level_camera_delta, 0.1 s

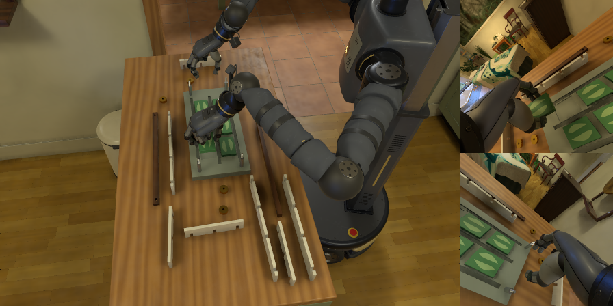R -81 821 979, 1 100 0, -99 1 -14, 48, tips 15 15 124, 23 78 125, 6 78 126, -10 40 66, -21 39 60. L -70 808 676, 0 100 0, 99 0 14, 40, tips 15 -18 124, 24 -73 125, 6 -73 125, -10 -41 58, -21 -40 53. Base. Camera 930, 0 79 61, 100 0 0

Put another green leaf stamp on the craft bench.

R497502484500500500501t500500500i500500500m500500500r500500500l500500500 L498485452500500500485t502477495i499512497m500512496r500499499l500499498 B500500500
